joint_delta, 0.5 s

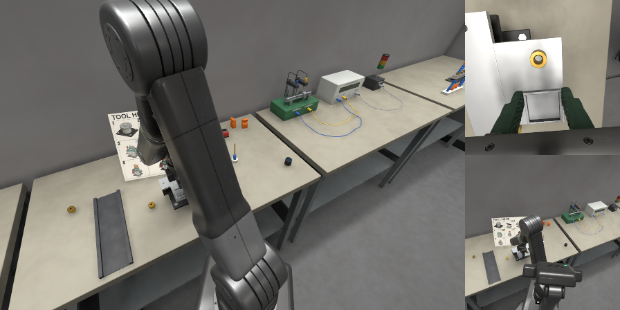R joints -50 33 107 0 40 -76, 358 255 124, 0 0 -100, -80 -60 0, 46. Torso joints 539. Base. Camera -87 14 736, 72 10 -68, 14 -99 0

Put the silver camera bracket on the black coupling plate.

R497503503497491505490 B500500500
